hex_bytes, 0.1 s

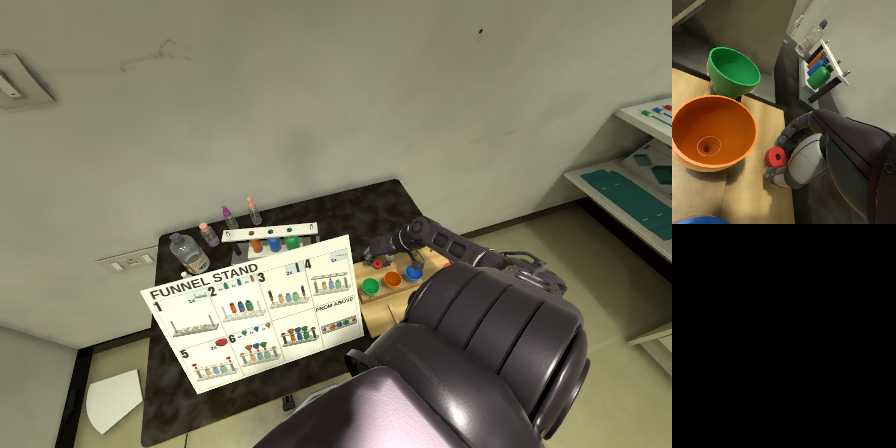R 126 714 399, 0 100 0, -98 0 20, 32, tips 13 17 105, 20 62 105, 5 61 106, -8 34 55, -18 33 50. Base. Head -42 52. Camera 743, 0 79 61, 100 0 0

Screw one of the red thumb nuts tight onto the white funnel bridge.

80280080D800800800CD580183C8008007CD800800800800800800800800800800800800800800800
